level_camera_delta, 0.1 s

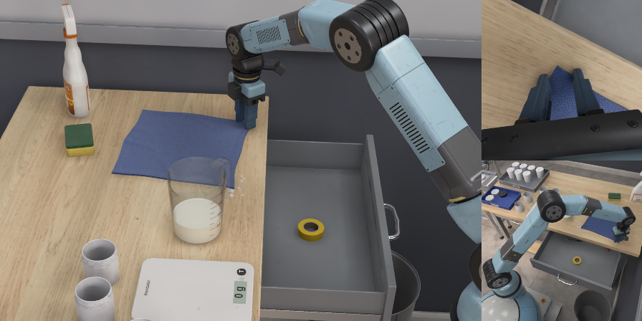R 34 1074 1706, 0 100 0, 54 0 -84, 32. Camera 1990, 1 57 82, 100 -2 0

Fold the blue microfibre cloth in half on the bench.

R500502500
